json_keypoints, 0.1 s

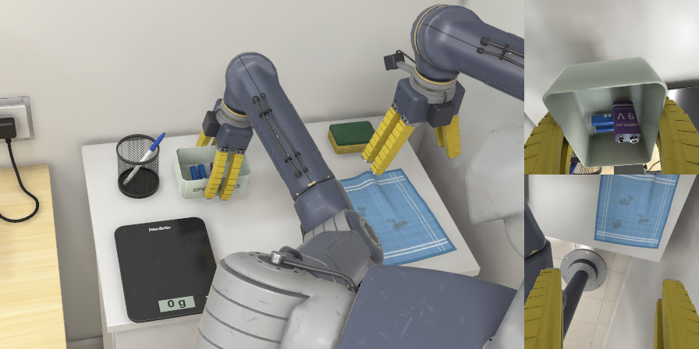R 572 164 282, 0 0 -100, 68 -73 0, 110. L 589 514 78, -13 22 -97, -83 -56 -2, 87. Camera -427 117 1135, 69 20 -69, 36 -93 9
{"right": {"points": [572.2, 164.2, 402.4, 527.7, 211.7, 282.4, 616.5, 116.6, 282.3]}, "left": {"points": [604.6, 487.8, 194.6, 545.0, 483.8, 77.6, 633.9, 543.5, 79.3]}}

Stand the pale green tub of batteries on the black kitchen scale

{"right": {"points": [571.8, 164.0, 402.5, 527.4, 211.6, 282.5, 616.3, 116.5, 282.5]}, "left": {"points": [557.4, 478.4, 191.5, 500.0, 475.8, 75.5, 580.0, 531.5, 75.6]}}
